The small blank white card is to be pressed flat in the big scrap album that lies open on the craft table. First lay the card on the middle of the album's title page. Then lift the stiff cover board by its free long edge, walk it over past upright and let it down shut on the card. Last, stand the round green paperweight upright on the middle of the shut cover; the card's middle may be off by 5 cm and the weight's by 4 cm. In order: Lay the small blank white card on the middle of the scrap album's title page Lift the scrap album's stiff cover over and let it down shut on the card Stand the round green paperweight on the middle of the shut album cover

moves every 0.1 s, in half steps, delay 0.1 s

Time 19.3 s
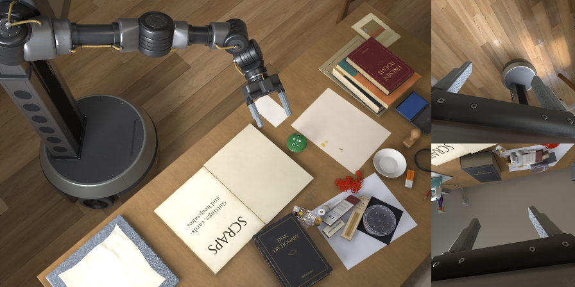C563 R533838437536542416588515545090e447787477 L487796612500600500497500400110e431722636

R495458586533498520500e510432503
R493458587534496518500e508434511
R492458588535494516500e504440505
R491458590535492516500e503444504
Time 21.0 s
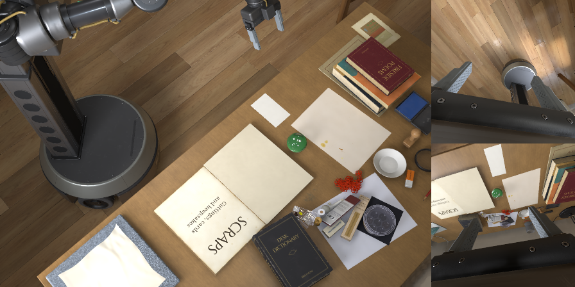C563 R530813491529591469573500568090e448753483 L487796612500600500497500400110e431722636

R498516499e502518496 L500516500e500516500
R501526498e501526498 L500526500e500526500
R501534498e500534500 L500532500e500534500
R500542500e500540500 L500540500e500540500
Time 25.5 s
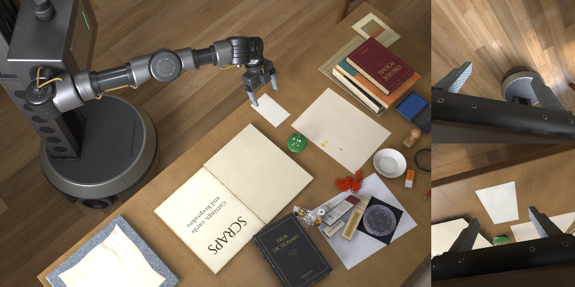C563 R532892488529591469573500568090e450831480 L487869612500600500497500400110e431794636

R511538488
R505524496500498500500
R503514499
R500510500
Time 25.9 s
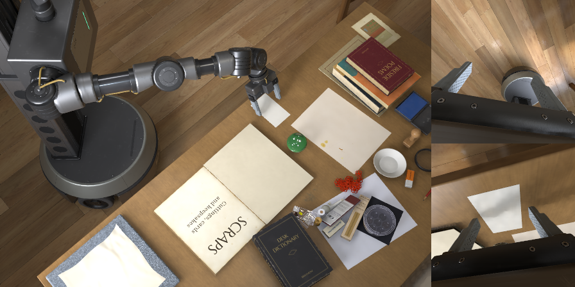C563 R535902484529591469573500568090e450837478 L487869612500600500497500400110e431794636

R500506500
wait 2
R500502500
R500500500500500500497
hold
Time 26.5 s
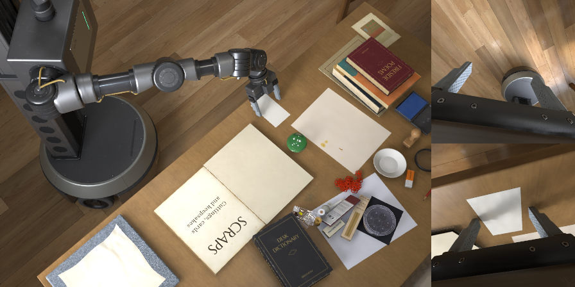C563 R535903484529591469573500569090e450838478 L487869612500600500497500400110e431794636

hold
R498500499500500500497
hold
R500500500500500500497
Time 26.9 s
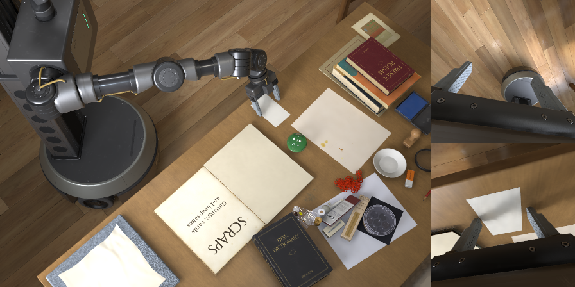C563 R535903484529591469573500569084e450838478 L487869612500600500497500400110e431794636

hold
R500500500500500500497
hold
R500500500500500500497
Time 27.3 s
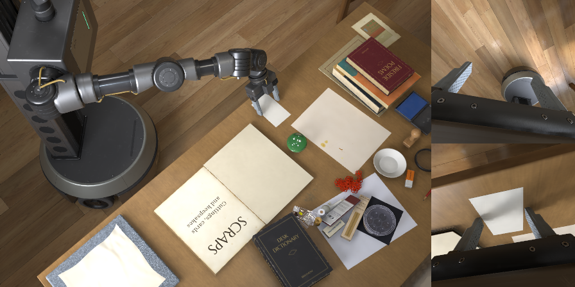C563 R535903484529591469573500569078e450838478 L487869612500600500497500400110e431794636

hold
hold
hold
R501492498
R501482498
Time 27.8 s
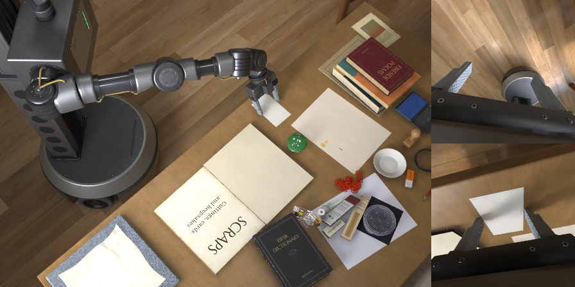C563 R535903484529591469573500569076e450838478 L487869612500600500497500400110e431794636

R498466499
R497458501
R500462500
R500474500
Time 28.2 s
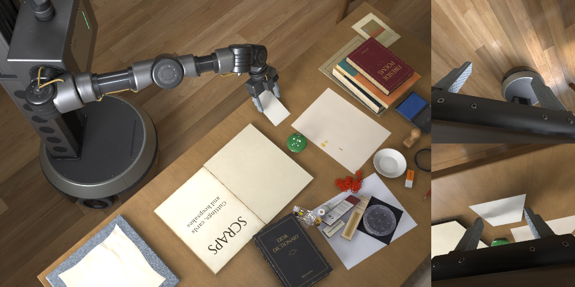C563 R535896484529591469573500569076e450834478 L487869612500600500497500400110e431794636

R500486500
hold
hold
hold
R496506498
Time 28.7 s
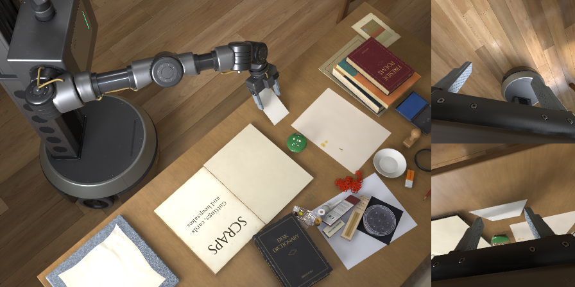C563 R535893484529591469573500569076e450832478 L487869612500600500497500400110e431794636

R493514496e502508496
R488526496
R484534496
R482532495
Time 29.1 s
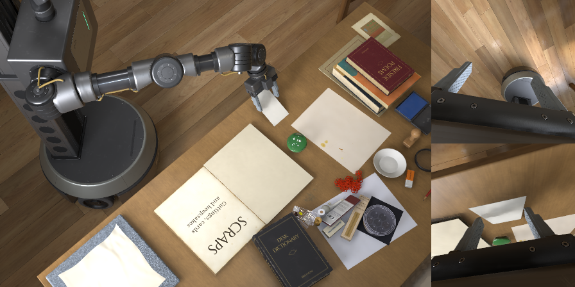C563 R534896484529591469573500569076e450833478 L487869612500600500497500400110e431794636

R484528496
R489520499
R496512500500500500513
hold
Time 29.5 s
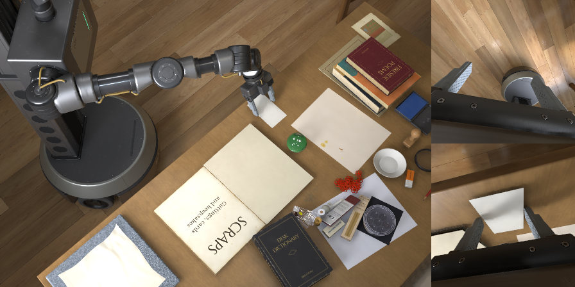C563 R531902483529590469573500569076e450836477 L487869612500600500497500400110e431794636

hold
hold
R501500498
R506498494
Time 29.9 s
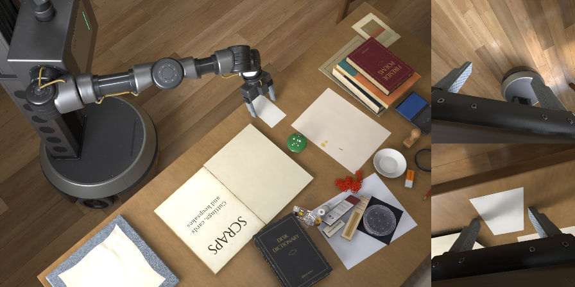C563 R531903483529591469573500569089e450837477 L487869612500600500497500400110e431794636

R510496489
R516498483
R517500480
R516504483
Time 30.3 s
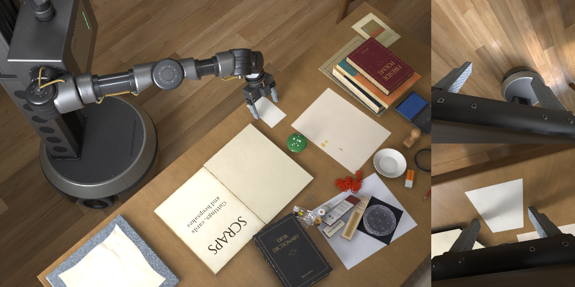C563 R533903481529591469573500569089e450836477 L487869612500600500497500400110e431794636

R510504489
hold
R501502498
hold
hold
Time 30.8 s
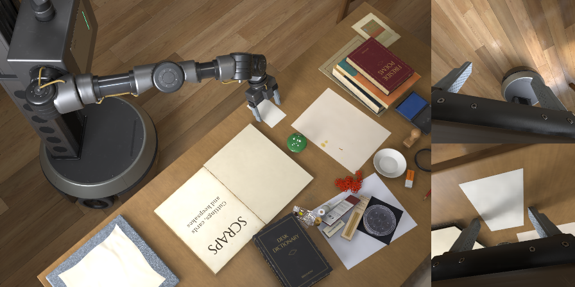C563 R535903479529591469573500569088e451837475 L487869612500600500497500400110e431794636

hold
R501500498500500500497
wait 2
R500500500500500500497
hold
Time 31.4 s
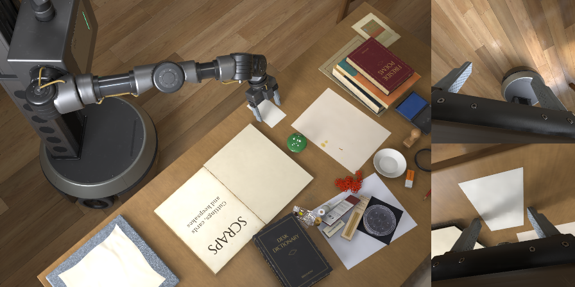C563 R535903479529591469573500569082e451837475 L487869612500600500497500400110e431794636

R499500502500500500497
hold
R500500500500500500497
hold
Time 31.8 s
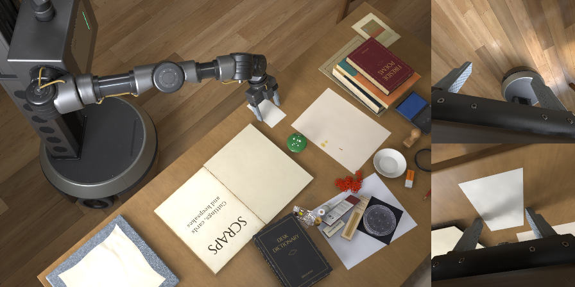C563 R535903479529591469573500569076e451837475 L487869612500600500497500400110e431794636

R500500500500500500497
hold
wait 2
R500494500
R500486500
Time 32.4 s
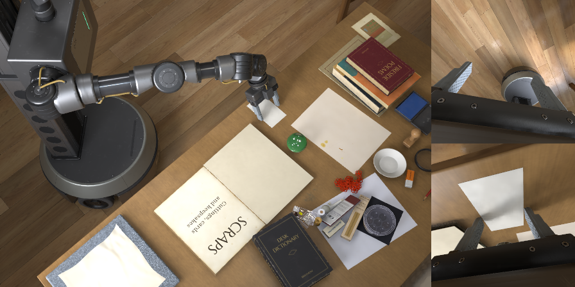C563 R535903479529591469573500569075e451837475 L487869612500600500497500400110e431794636

R500472500
R498462499
R498454499
R498458499
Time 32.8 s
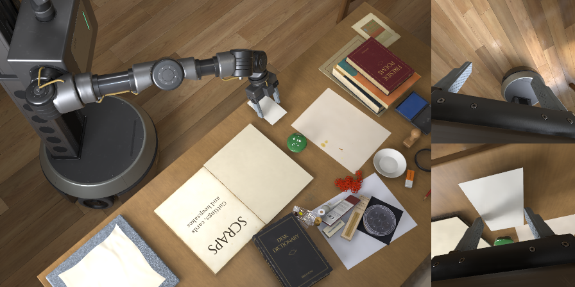C563 R535897479529590469573500569075e451834476 L487869612500600500497500400110e431794636

R500466500
R500478500
hold
hold
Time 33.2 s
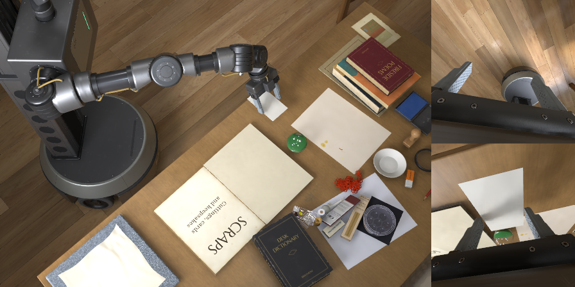C563 R535890479529591469573500569075e451829476 L487869612500600500497500400110e431794636

hold
hold
Re496492512
Re493484521
R497498496500502500500
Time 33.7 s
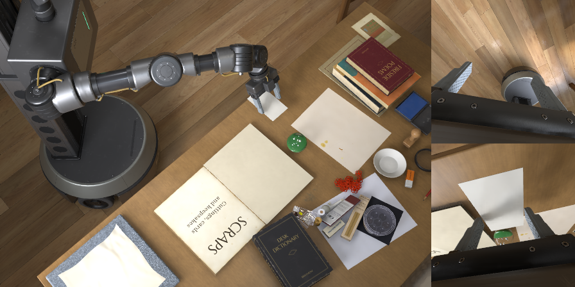C563 R535891479529591469573500569075e450828477 L487869612500600500497500400110e431794636

R491496482500508500500
R482498466500516500500e499490497
R471500444500524500500e499488502
R460502425500532500500e492484516
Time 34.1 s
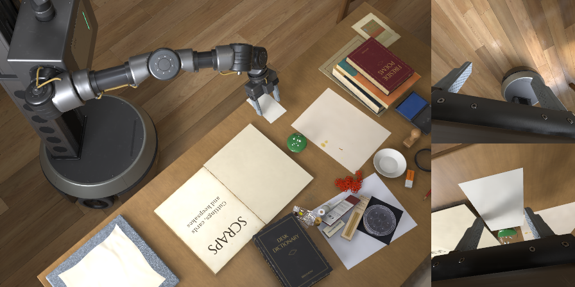C563 R533890475527591467577500564075e449825479 L487869612500600500497500400110e431794636

R454498417500536500500e489484530
R452496416500538500500e493494514
R452498416500538500500e498506504
R452502416501538503500e505510496
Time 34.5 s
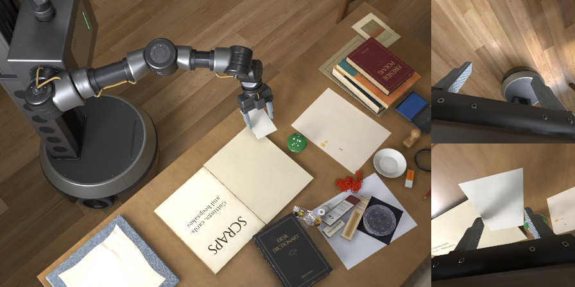C563 R524890459519590462590499544075e448823483 L487869612500600500497500400110e431794636

R452500416499538502500e501500494
R454498415500538500500e501490494
R453498418500538500500
R454498417499538502500
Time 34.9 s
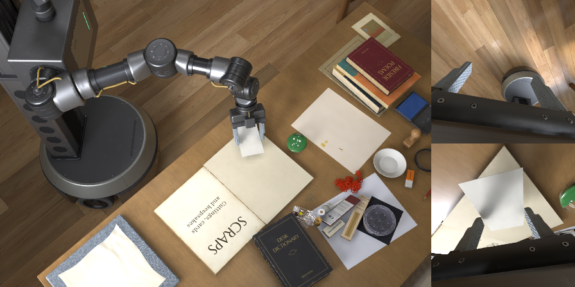C563 R515890441508591459598500517075e448823482 L487869612500600500497500400110e431794636

R454500417499536502500e505484473
R454500415500538500500
R453500418500538500500
R453498418499538502500
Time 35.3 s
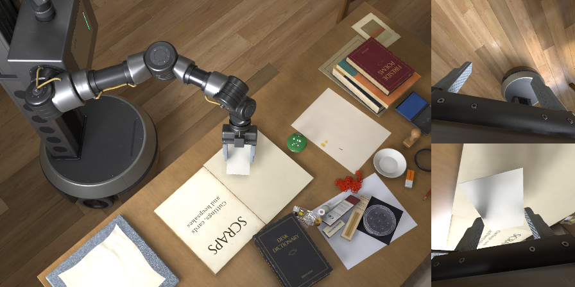C563 R505890424496591458599500490075e449820476 L487869612500600500497500400110e431794636

R453500418499536502500
R454500419500536500500
R454500419500538500500
R454498419500538500500
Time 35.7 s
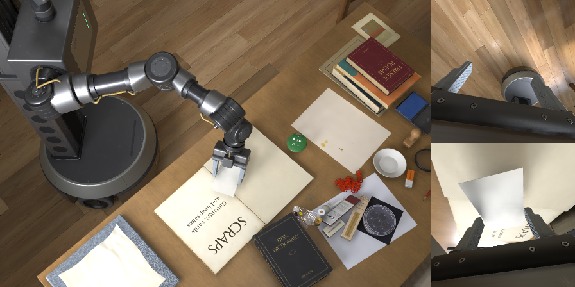C563 R495890407485591461593500463075e451819465 L487869612500600500497500400110e431794636

R454498419500538500500
R455500422500536500500
R458506426500532500500
R462516435500528500500
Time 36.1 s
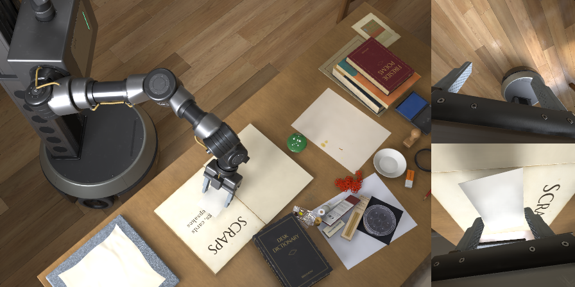C563 R485890390474591467580500439075e451817449 L487869612500600500497500400110e431794636

R473532452500518500500
R483542468497510501500
R491542482
R497532492500500500500
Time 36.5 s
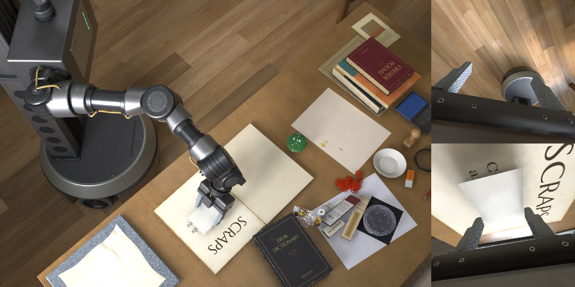C563 R479896379470591471570500428075e451820439 L487869612500600500497500400110e431794636

R499522497
R498512499
hold
hold
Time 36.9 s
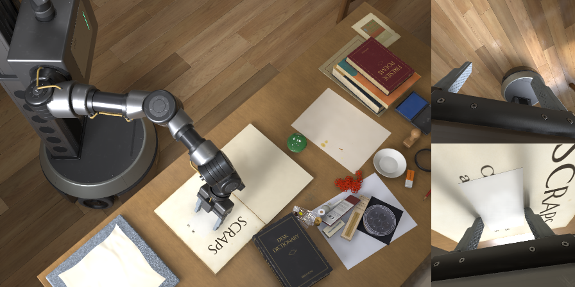C563 R479901378469591471570500428075e451823438 L487869612500600500497500400110e431794636

hold
R500502500500500500512
hold
hold
R500498500
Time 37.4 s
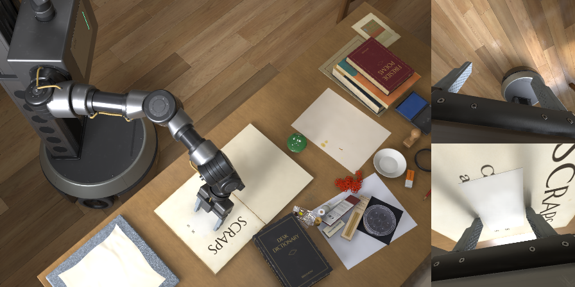C563 R479901378469591470570500428086e451824438 L487869612500600500497500400110e431794636

R499486502
R501468503500500500497
R503448506499502497500
R509442514497508494492
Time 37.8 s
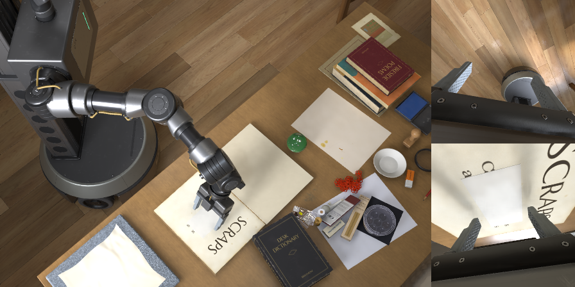C563 R479897378469591471569500428087e451821438 L487869612500600500497500400110e431794636

R518454530495516488500
R528476546492522485496 L500500500
R534492556490526481500
R536498560489530478495
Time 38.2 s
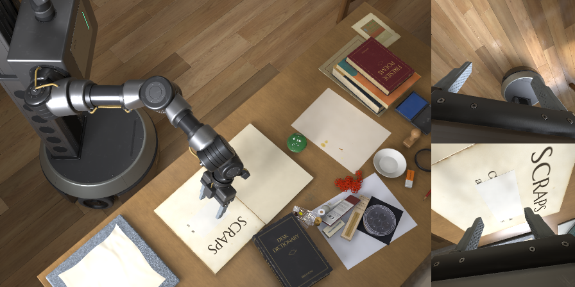C563 R483889386474592470560491420075e450814444 L487869612500600500497500400110e431794636

R537498563489530478500e498480560
R536496560489530478495
R536496560489530478500
R536500560489530478496
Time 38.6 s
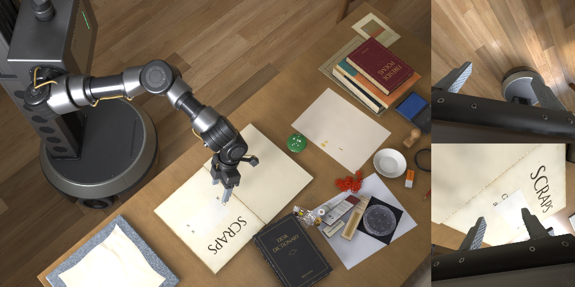C563 R491888398482593467538476411065e450811455 L487869612500600500497500400110e432794636

R538498561488530476500
R536496560488530476495
R536496560489530478500
R536498560489530478495
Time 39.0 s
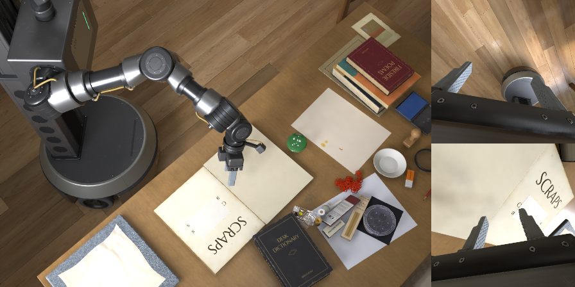C563 R499888411490592462512463408057e449809466 L487869612500600500497500400110e432794636

R536500560489528478500
R534498559489528478496
R536496560489530478500
R535496557489530478495
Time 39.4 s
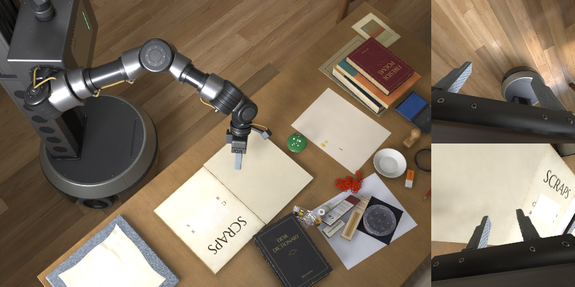C563 R506887424495590456486456411048e447810474 L487869612500600500497500400110e431794636

R536498560489530478500
R534498559489530478495
R534496559490528477500
R534498559490528477500e503530511
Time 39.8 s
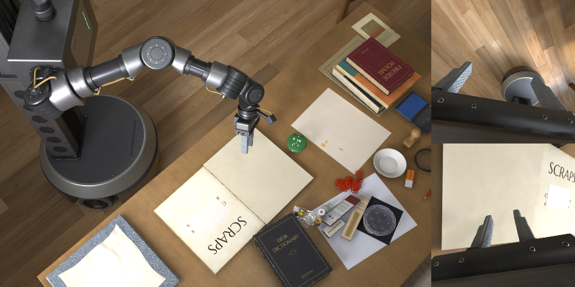C563 R514887436499586449459453421038e447812479 L487869612500600500497500400110e431794636

R535500557489528478500e508540497
R536506555490526481500e514548487
R540516553493518487500e518564471
R539528546496510491503e522590455
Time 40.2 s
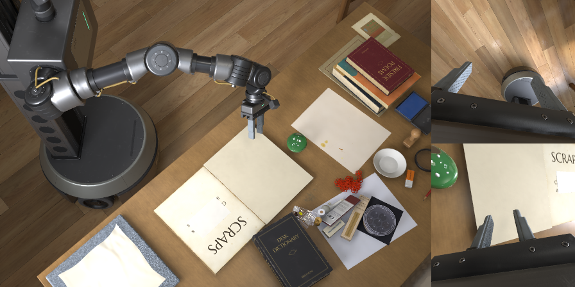C563 R522887448501582443439455435038e448819479 L487869612500600500497500400110e431794636

R531528532e516592457
R522524518e507574483
R511514510500500500495e497548510 Le501502498
Re498524512
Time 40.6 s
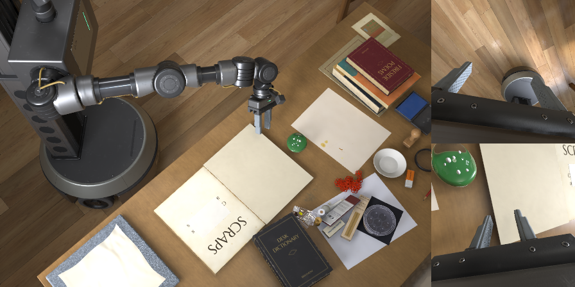C563 R528892454501582442435456437041e451836472 L487869612500600500497500400110e431795636

R501500503
hold
hold
R500500500
